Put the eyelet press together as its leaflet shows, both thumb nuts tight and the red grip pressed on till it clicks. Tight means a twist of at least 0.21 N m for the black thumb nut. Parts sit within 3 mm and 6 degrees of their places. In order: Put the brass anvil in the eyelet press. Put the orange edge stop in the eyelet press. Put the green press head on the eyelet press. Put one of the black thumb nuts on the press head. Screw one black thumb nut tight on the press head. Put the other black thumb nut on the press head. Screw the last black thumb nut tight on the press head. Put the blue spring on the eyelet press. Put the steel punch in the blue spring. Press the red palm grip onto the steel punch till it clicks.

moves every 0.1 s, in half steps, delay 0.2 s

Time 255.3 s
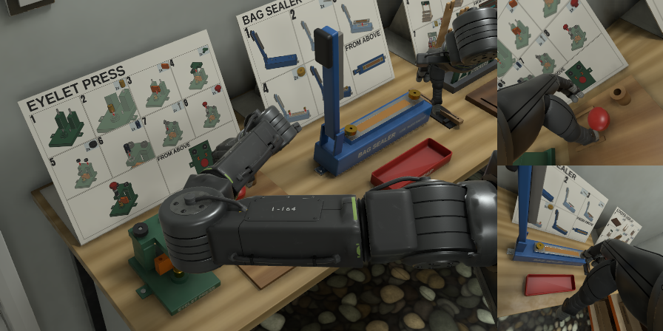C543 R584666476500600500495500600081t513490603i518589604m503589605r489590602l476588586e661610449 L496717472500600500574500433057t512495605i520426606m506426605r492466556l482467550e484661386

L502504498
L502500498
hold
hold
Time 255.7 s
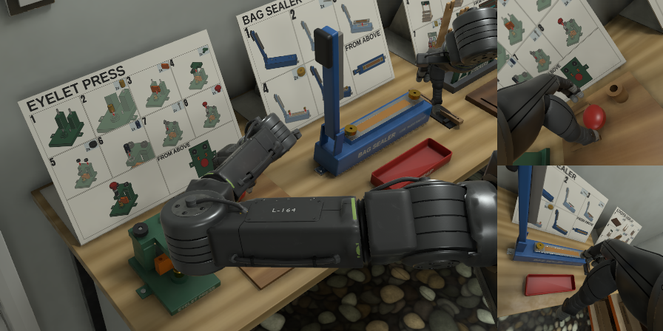C543 R584666476500600500495500600081t513490603i518589604m503589605r489590602l476588586e661610449 L496720472500600500574500433057t512495605i520426606m506426605r492466556l482467550e485662387

L502502498i500499500
L502510498t500499500i500501500m500501500
L500518498t500496500m500502500l500500499
L500522498t500499500i500501500l500501500
L500522500t500497500m500502500
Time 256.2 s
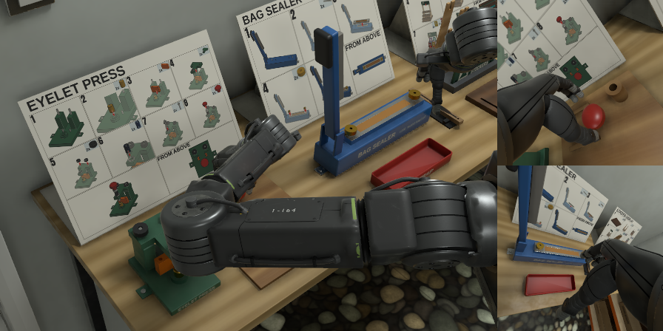C543 R584666476500600500495500600081t513490603i518589604m503589605r489590602l476588586e661610449 L496721472500600500574500433056t512495605i520426606m506426605r492466556l482467550e485662387

L502520500t500501500i500501500m500501500
L502516500
L502510500t500501500l500499500
L502506498
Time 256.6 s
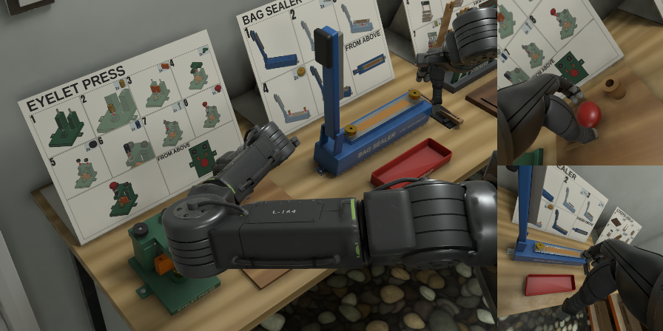C543 R584666476500600500495500600081t513490603i518589604m503589605r489590602l476588586e661610449 L496725472500600500574500433053t513493605i520427606m506428605r492466556l482468550e485664387

hold
hold
hold
Lt500498500i500502500m500503500
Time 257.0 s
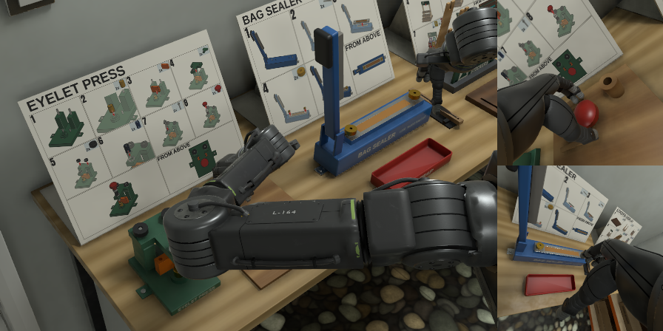C543 R584666476500600500495500600081t513490603i518589604m503589605r489590602l476588586e661610449 L496726472500600500574500433053t512494605i520427606m505428605r492466556l482467550e486665387

Lt500496500i500504500m500505500
Lm500505500
Lt500496500i500504500m500505500
Lt500496500i500504500m500505500
Lt500496500i500505500m500505500
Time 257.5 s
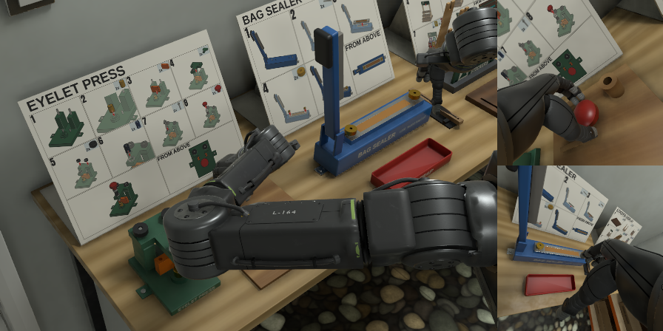C543 R584666476500600500495500600081t513490603i518589604m503589605r489590602l476588586e661610449 L496726472500600500574500433046t513491605i520431606m505433605r492466556l482467550e486665387

Lt500496500i500505500m500505500
Lt500496500i500506500m500505500
Lt500501500i500506500m500500499
Lt500495499i500503499m500503499
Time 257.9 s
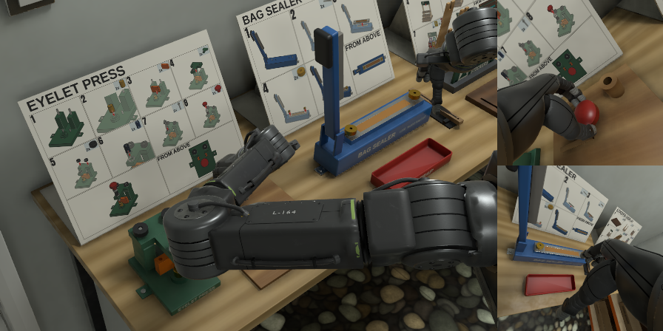C543 R584666476500600500495500600081t513490603i518589604m503589605r489590602l476588586e661610449 L496726472500600500574500433038t513488605i520436606m505437606r492466556l482467550e486665387

Lt501481496i499508498m500508497r500500498l500500498
Lt503468491i498513496m499514495
Lt503466489i498516496m499515495r500500497l501500498
Li498517495m499517494l501499498
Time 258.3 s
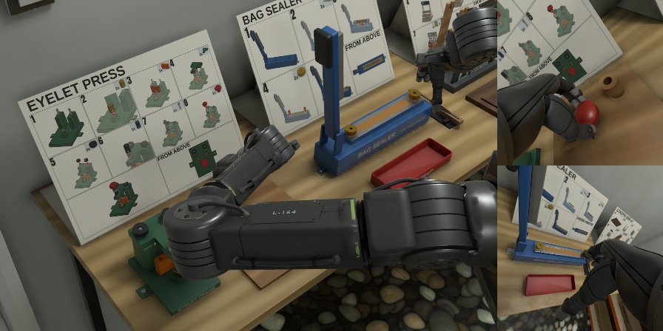C543 R584666476500600500495500600081t513490603i518589604m503589605r489590602l476588586e661610449 L496726472500600500574500433035t512487604i520438605m506439605r492466555l482467549e486665387

Lr500500498
L502490500r500500498l500500498
L502480500t503467489r500500498l500500498
L502462498
L502444498r500500498l500500498
